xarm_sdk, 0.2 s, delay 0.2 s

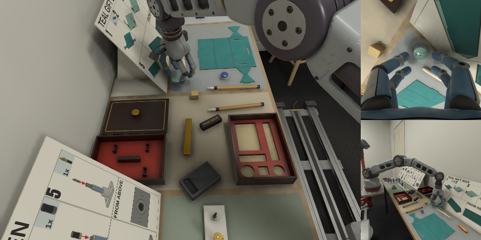R 751 -617 33, -5 -5 -100, 70 -72 0, 46, tips 18 -31 147, 18 31 147, -18 31 147, -18 -31 147. Base. Camera 703 7 566, 6 -62 -78, -100 0 -8
arm.set_servo_cartesian([751.0, -617.1, 32.7, -180.0, 4.0, 44.3])
arm.set_gripper_position(308)
arm.move_thumb(18.4, -31.0, 146.5)
arm.move_index(18.4, 30.7, 146.7)
arm.move_middle(-18.4, 30.7, 146.7)
arm.move_ring(-18.4, -30.6, 146.8)
base.move(0.0, 0.0, 0.0)

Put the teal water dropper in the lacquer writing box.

arm.set_servo_cartesian([750.5, -617.3, 21.6, -180.0, 4.0, 44.3])
arm.set_gripper_position(305)
arm.move_thumb(18.4, -30.6, 146.8)
arm.move_index(18.4, 29.7, 146.7)
arm.move_middle(-18.4, 29.7, 146.7)
arm.move_ring(-18.4, -29.7, 146.7)
base.move(0.0, -0.2, 0.0)
